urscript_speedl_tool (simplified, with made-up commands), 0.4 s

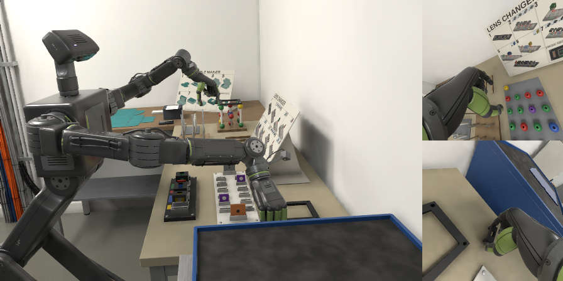R 144 540 915, 0 100 0, 35 0 -94, 24, tips 15 19 124, 15 73 125, 6 43 73, -10 40 65, -22 39 58. L -29 320 1631, 0 100 -1, -95 0 -33, 37, tips 15 -11 124, 15 -82 125, 7 -44 74, -10 -40 66, -22 -39 59. Base. Camera 558, -2 29 96, 100 6 0

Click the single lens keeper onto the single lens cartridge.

right: speedl(in_tool([-0.001, -0.007, -0.128, 0.00, -0.01, -0.24]), a=5)
right: rq_move(232)
right: set_thumb([0.000, 0.019, -0.004])
right: set_index([0.001, -0.019, -0.004])
right: set_middle([0.000, 0.000, -0.007])
right: set_ring([0.000, 0.000, -0.007])
right: set_little([0.001, 0.002, -0.006])
left: speedl(in_tool([0.000, 0.000, 0.000, 0.00, 0.00, 0.00]), a=5)
left: rq_move(156)
left: set_thumb([0.000, 0.000, 0.000])
left: set_index([0.000, 0.000, 0.000])
left: set_middle([0.000, 0.000, 0.000])
left: set_ring([0.000, 0.000, 0.000])
left: set_little([0.000, 0.000, 0.000])
set_base([0.000, 0.000, 0.000])
